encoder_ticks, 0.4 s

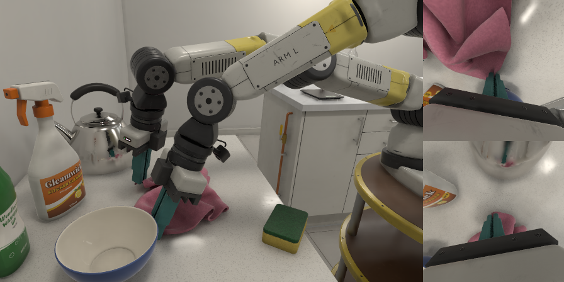R joints -3 68 16 31 -37 76 -130, 851 -128 945, 17 -18 -97, -57 -82 5, 4. L joints -17 51 -9 74 -17 35 39, 815 50 929, 41 6 -91, -26 96 -5, 4. Camera 791 474 1278, -17 -91 -38, -98 17 3
2014,2827,2233,2405,1629,2912,566,4,1853,2629,1944,2884,1851,2452,2491,4

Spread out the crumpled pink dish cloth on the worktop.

2009,2844,2229,2398,1626,2894,575,27,1853,2629,1944,2883,1852,2452,2490,5
